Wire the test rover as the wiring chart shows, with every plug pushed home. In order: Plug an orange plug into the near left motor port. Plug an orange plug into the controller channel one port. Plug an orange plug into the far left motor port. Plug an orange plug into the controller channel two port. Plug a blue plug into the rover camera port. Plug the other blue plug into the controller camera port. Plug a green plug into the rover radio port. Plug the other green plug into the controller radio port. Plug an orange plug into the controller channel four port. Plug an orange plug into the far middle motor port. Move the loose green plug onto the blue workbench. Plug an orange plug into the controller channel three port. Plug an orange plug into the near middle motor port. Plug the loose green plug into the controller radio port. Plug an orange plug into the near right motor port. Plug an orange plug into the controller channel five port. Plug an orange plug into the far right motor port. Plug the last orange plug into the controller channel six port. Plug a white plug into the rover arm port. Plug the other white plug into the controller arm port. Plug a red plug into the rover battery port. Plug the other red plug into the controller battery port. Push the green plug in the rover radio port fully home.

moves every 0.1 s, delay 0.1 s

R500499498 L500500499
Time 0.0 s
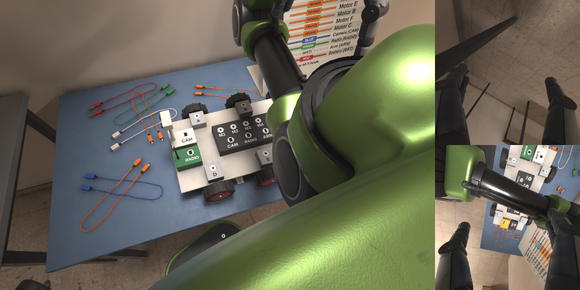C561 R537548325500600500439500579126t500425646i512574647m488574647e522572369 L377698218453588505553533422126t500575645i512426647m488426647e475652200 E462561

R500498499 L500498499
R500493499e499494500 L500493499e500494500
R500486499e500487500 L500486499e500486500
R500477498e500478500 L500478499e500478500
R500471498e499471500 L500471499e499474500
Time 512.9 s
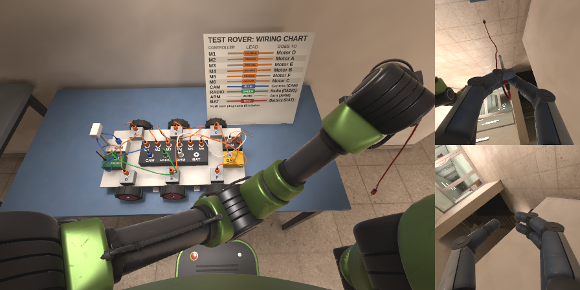C560 R713611257587544522450578538027t500478646i512521647m488521647e586651248 L598594325571569514505475597000t500509644i512504642m488486646e508623275 E499560

L443559510496491496500
L435554511497490496500t500492497
L430549511499489497500
L426545512500488497500
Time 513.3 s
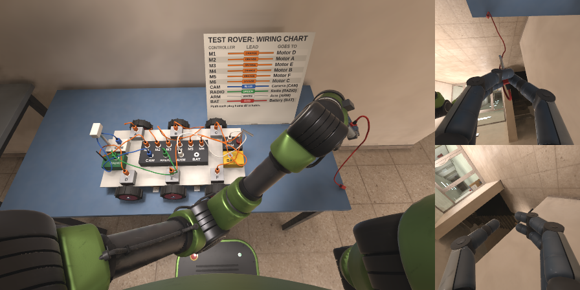C560 R713611257587544522450578538027t500478646i512521647m488521647e586651248 L577615329573566519493480598000t500510645i512502643m488487646e485643270 E499560

L425543513500487498500t500490496i500502499m500516493
L424542514501486499500t500488495i500504498m500518492
L423540515501486500500t500485493i500506497m500520491
L423538514501485501500t500483491i500507496m500522489
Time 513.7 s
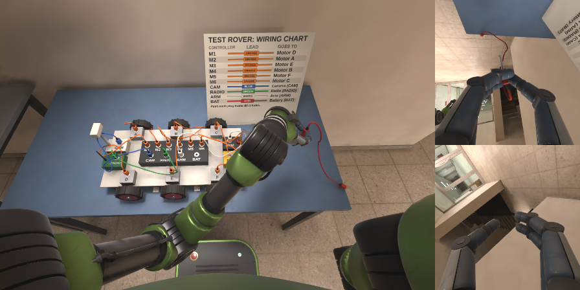C560 R713611257587544522450578538027t500478646i512521647m488521647e587651248 L553629334571564530479480596000t500509645i512503643m488487646e465653261 E499560

L424536514502485501500t500484492i500506497m500522490
L425536513502484503500t500484492i500506496m500523489
L426538513502484504500t500481491i500508496m500525488
L429543512501485506500t500479488i500509494m500526486
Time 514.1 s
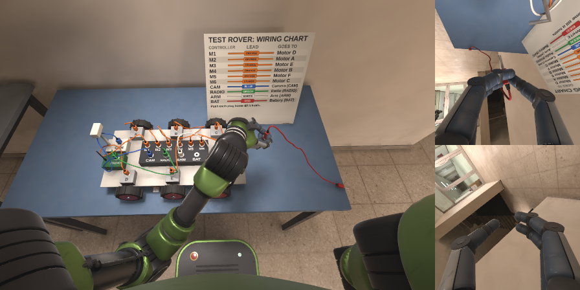C560 R713611257587544522451578538027t500478646i512521647m488521647e587651248 L529641340563565542463477590000t500509645i512504642m488487646e449657250 E499560

L435548511500486507500
L450552507498490506500
L467554504497494505500t500480489m500527486
L482549502t500482491i500507496m500525487
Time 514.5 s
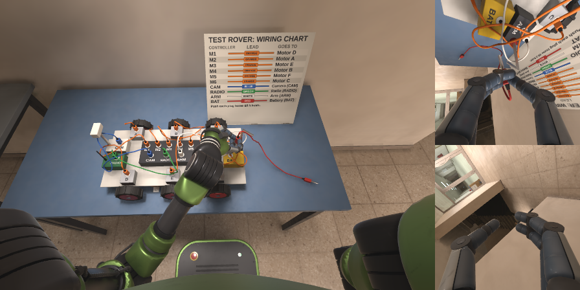C560 R713611257587544522451578538027t500478646i512521647m488521647e587651248 L512655343554569548454476586000t500508644i512504641m488486646e441657241 E499560

L492539501498500501500t500488495i500502499m500521491
L497524500t500494498i500498501m500516493
hold
Lt500492497
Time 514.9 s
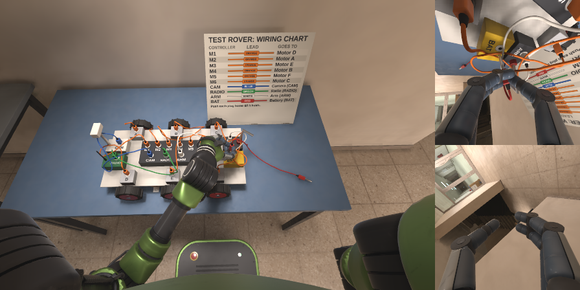C560 R713611257587544522450578538027t500478646i512521647m488521647e587651248 L509668343553571547454477586000t500510645i512503642m488487646e437656236 E499560

L499500499
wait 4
L499499501
hold
hold
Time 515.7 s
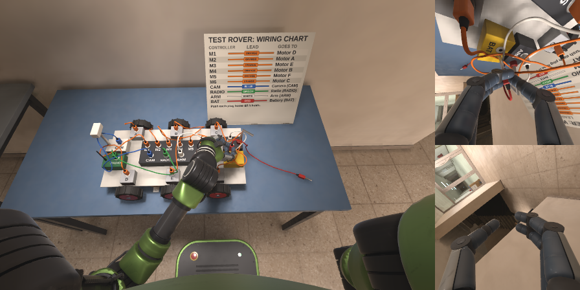C560 R713611257587544522451578538027t500478646i512521647m488521647e587651248 L509668343553571547454477586000t500510645i512502642m488487646e437656236 E499560

hold
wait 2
L499503499501500500500
L498506499501500499500
L498507499
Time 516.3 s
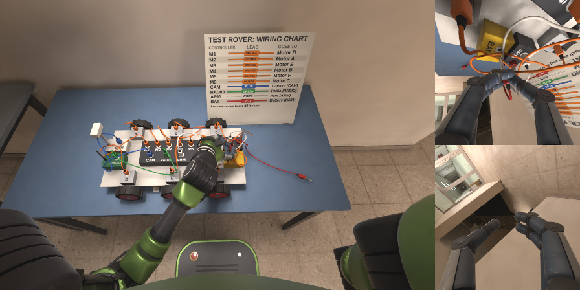C560 R713611257587544522451578538027t500478646i512521647m488521647e587651248 L509668344553571547454477586000t500510645i512502642m488487646e437656236 E499560

L499505500501500499500
hold
hold
hold
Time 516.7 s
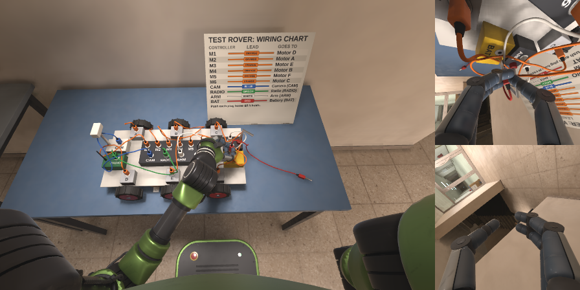C560 R713611257587544522451578538027t500478646i512521647m488521647e587651248 L509670344553570548454476586000t500510645i512502642m488487646e437656236 E499560

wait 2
L497501498506500500500
L495502497511500499500
L494503499511500499500
L494501504
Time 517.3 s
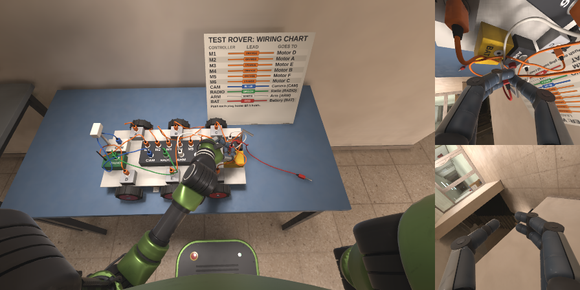C560 R713611257587544522450578538027t500478646i512521647m488521647e587651248 L509670344553568551454472584000t500510645i512502642m488487646e435656234 E499560

L493501508
L492501511
L492501511501500500500
L494500509t500488494m500511497
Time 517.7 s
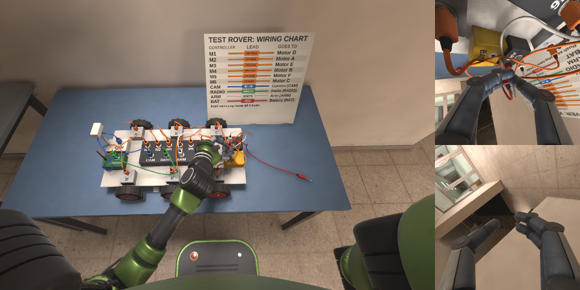C560 R713611257587544522451578538027t500478646i512521647m488521647e587651248 L507671346554564555454468583000t500510645i512502642m488487646e435656232 E499560

L495500505
L498499501
L502499495
L505499489
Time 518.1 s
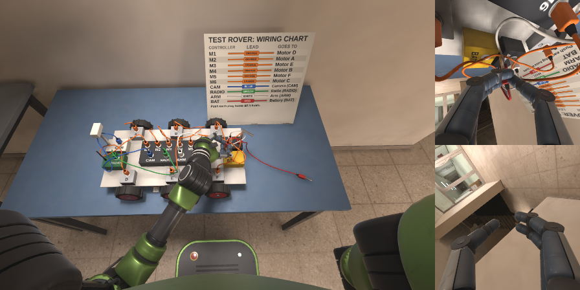C560 R713611257587544522451578538027t500478646i512521647m488521647e587651248 L506671348554564555454467582000t500508644i512502643m488485647e435656233 E499560

L507498484
L507498483
L507498486
L505499490
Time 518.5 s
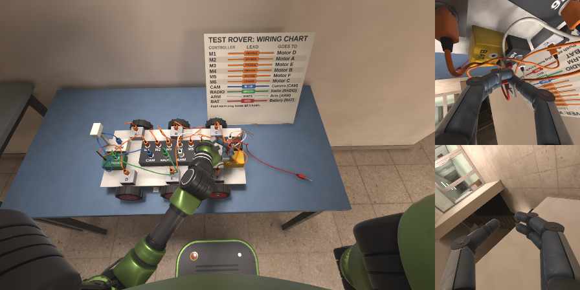C560 R713611257587544522451578538027t500478646i512521647m488521647e587651248 L508671344554564555454467582000t500508644i512502643m488485648e434656232 E499560

hold
hold
hold
hold
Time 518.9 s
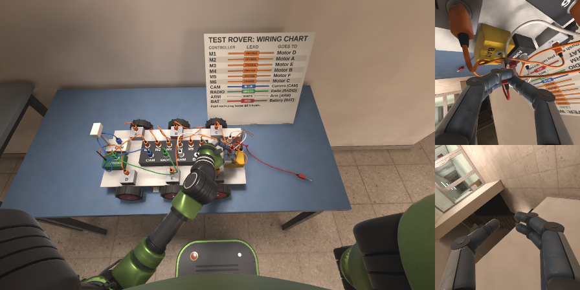C560 R713611257587544522451578538027t500478646i512521647m488521647e587651248 L509671342554564555454467582000t500508644i512501643m488485648e433656231 E499560

hold
L499500500498500496500
L499501501496500493500
L499501502496500491500
L498502501496500493500
L499504501498500495500
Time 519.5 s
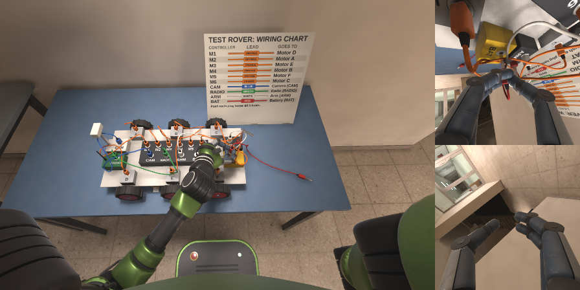C560 R713611257587544522451578538027t500478646i512521647m488521647e587651248 L509671343558562553452473583000t500508644i512501643m488485648e433655231 E499560

L499506500
L500508500
L499509500
L499510500
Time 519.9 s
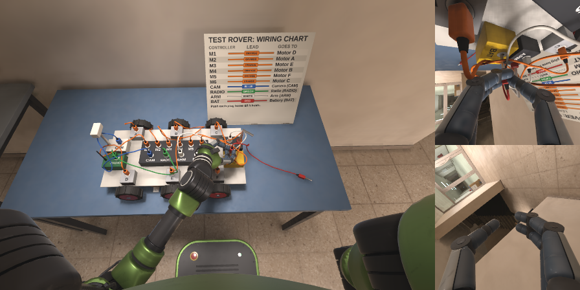C560 R713611257587544522451578538027t500478646i512521647m488521647e587651248 L509673343560561552451476584000t500508644i512501643m488485648e433655231 E499560

L499510500
L499510499
L499512499t500488494i500503499m500516494
L500513499t500485493i500505498m500518493
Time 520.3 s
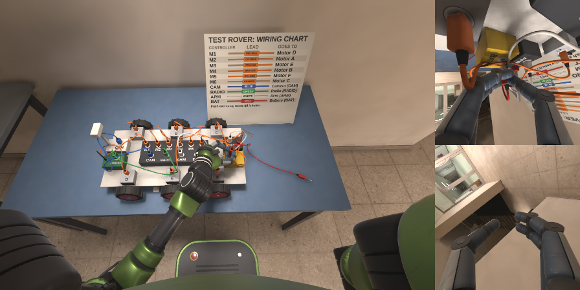C560 R713611257587544522451578538027t500478646i512521647m488521647e587651248 L509675343560560553451476584000t500508644i512501643m488485648e433655231 E499560

L500512500t500483491i500507497m500520492
L500511500t500481489i500508495m500521490
L500512500t500478487i500510494m500523489
L500512501t500478487i500510494m500524489
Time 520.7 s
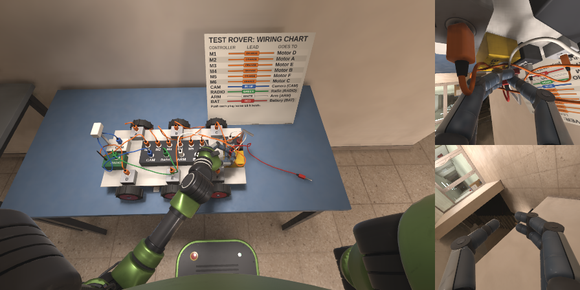C560 R714611257587544522451578538027t500478646i512521647m488521647e587651248 L510677343560560553451476584000t500507643i512503642m488485647e433655231 E499560

L499512500
L500513500
L500512500
L500512500
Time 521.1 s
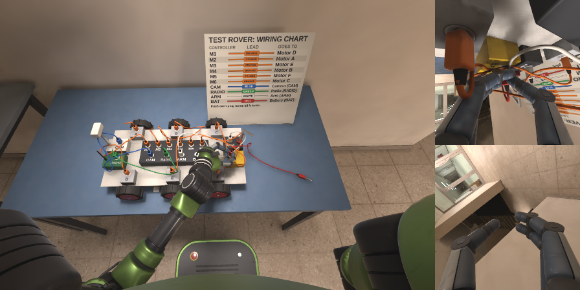C560 R714611257587544522451578538027t500478646i512521647m488521647e587651248 L509679343560560553451476584000t500507643i512504641m488485647e433655231 E499560

hold
hold
L500510500
hold
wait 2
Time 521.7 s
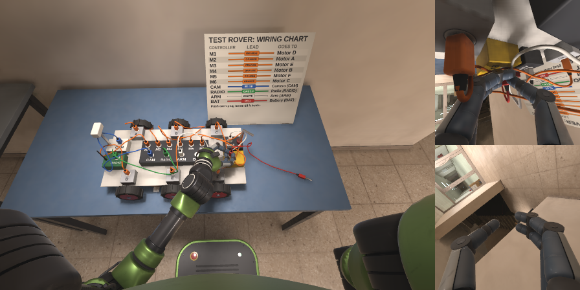C560 R714611257587544522451578538027t500478646i512521647m488521647e587651249 L510680344560560553451476584000t500507643i512504641m488485647e433655231 E499560

hold
L500510499
hold
L500511499
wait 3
L499503500
L499498500t500480489i500507496m500522490
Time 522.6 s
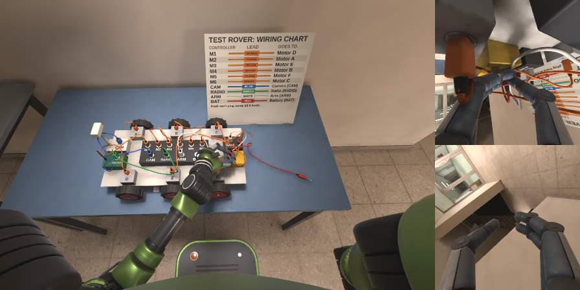C560 R714611257587544522451578538027t500478646i512521647m488521647e587651249 L510680343560560553451476584000t500507643i512504641m488486647e433655231 E499560

L500497500t500487493i500501499m500516493
L500497499t500501499i500488503m500505497
Lt500511502i500479505m500497499
Lt500513503i500478505m500496500
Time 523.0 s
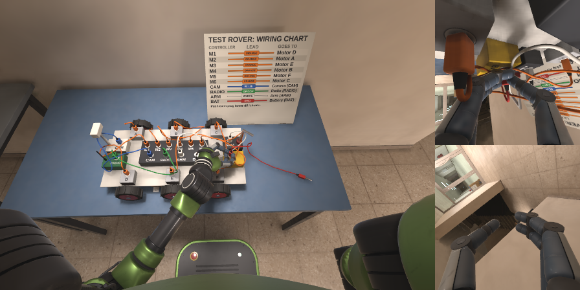C560 R713611257587544522450578538027t500478646i512521647m488521647e587651248 L509679343559561552451476584000t500508643i512502642m488485647e433655230 E499560

Lt500513503i500477506m500497500
Lt500506501i500476506m500498500
Lt500501500i500482503m500499500
L499500500500500501500i500488502m500500499
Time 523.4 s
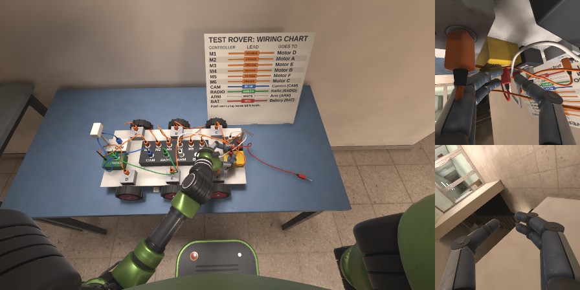C560 R713611257587544522451578538027t500478646i512521647m488521647e587651248 L509679343560561552451476584023t500521646i512481646m488481647e433655230 E499560

L499497500496500506500m500501500
L500493500492500512500
L502489500485500521500i500492502
L505486501481500528500i500496501
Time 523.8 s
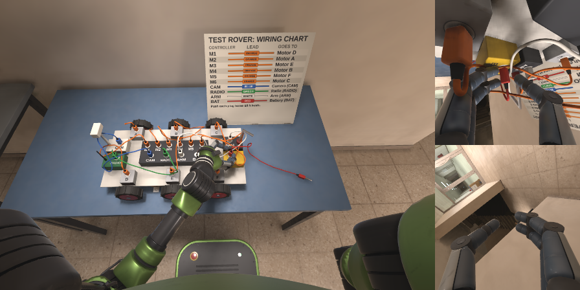C560 R713610257587544522451578538027t500478646i512521647m488521647e587651248 L509678343556566550452476585025t500520646i512476647m488481647e434656232 E499560

L506486501478500531500i500504500
L505488501479500530500i500509499
L503492500483500523500i500509498
L502495499488500516500t500496500i500507499m500505500
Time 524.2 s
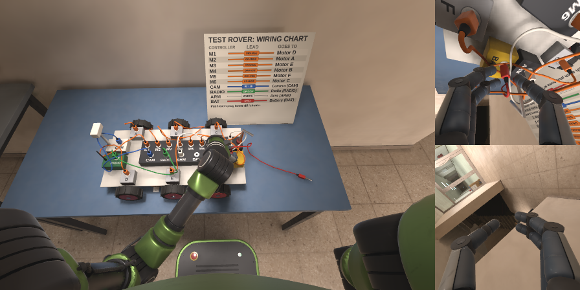C560 R713611257587544522450578538027t500478646i512521647m488521647e587651248 L510675343528591532459481589024t500520646i512477648m488482647e449656251 E499560

L501497498493500509500t500495500i500507499
Lt500495500i500506500m500506500
Lt500495500i500506500m500506500
Lt500495500i500506500m500506500
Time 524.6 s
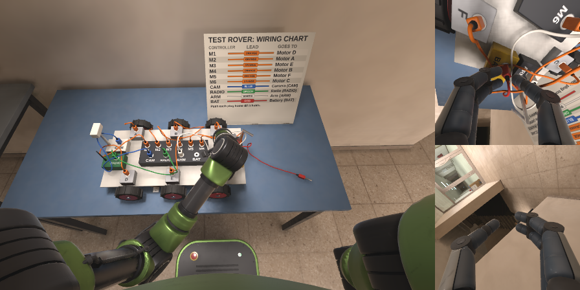C560 R713610257587544522451578538027t500478646i512521647m488521647e587651248 L511674343518595524461485591013t500515646i512484647m488487647e453656255 E499560

Lt500495500i500506500m500506500
Lt500495500i500506500m500506500
Lt500495500i500506500m500506500
Lt500500499i500506500m500503500
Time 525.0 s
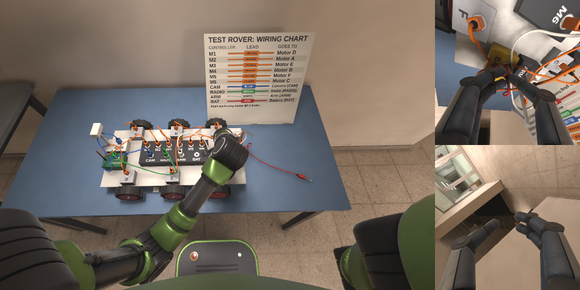C560 R713611257587544522451578538027t500478646i512521647m488521647e587651248 L511674343518595524461485591001t500510646i512491647m488493647e453656255 E499560

Li500506500m500501499
Lt500501499i500506499
L499502499t500493498i500503498m500507497
L498504499t500485494i500508495m500513494
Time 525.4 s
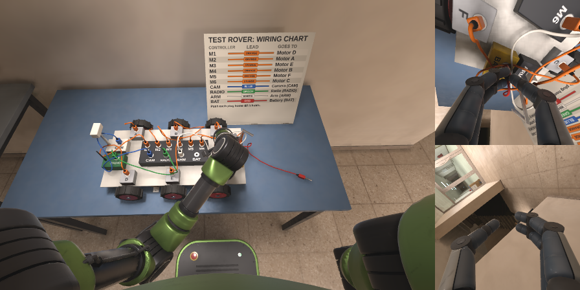C560 R713611257587544522451578538027t500478646i512521647m488521647e587651248 L511674343518595524461485591000t500511645i512497647m488493647e453656255 E499560

L498506499t500480491i500511493m500517492
L498508499t500483492i500510495m500516493
L498509499t500482491i500511494m500518492
L498510500t500481490i500512494m500519491
